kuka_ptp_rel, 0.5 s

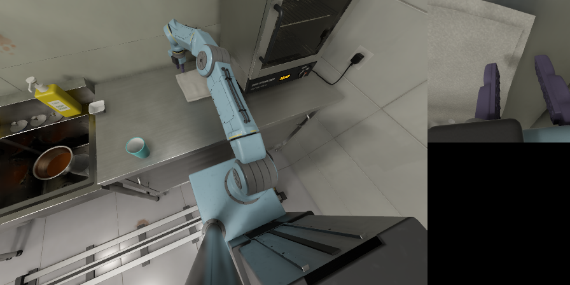R joints 4 67 30 40 -54 90 -126, 770 66 48, 3 2 -100, 90 43 4, 33. Torso joints 490. Camera -1 162 607, 42 -16 -90, -36 -93 0

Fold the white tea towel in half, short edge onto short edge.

PTP_REL {A1 -1.65, A2 1.22, A3 -0.22, A4 -2.82, A5 -0.59, A6 1.65, A7 -3.41}
